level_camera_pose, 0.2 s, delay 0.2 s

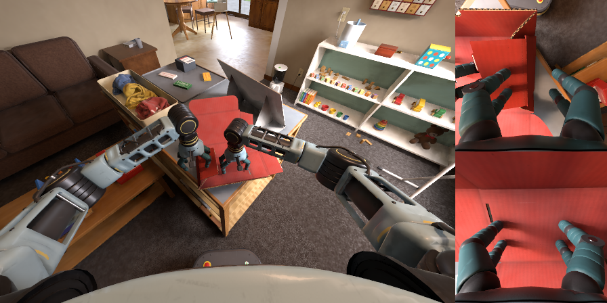R 30 579 358, 0 100 0, -98 0 -19, 85, tips 19 -51 131, 19 50 131, -19 50 131, -19 -51 131. L -124 503 327, 0 100 1, -98 0 -20, 63, tips 19 40 131, 19 -39 131, -19 -41 131, -19 39 131. Base. Head -3 53. Camera 1416, 0 80 61, 100 0 0
R508645340500600500402500481085t500500500i500500500m500500500r500500500 L469626332500600501402500480063t500500500i500500500m500500500r500500500 B500500500 E500500

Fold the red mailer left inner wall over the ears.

R508646340500600500402500481085i500500501m500501500r500501500 L471627332500600501402500480068i500495500m500498500
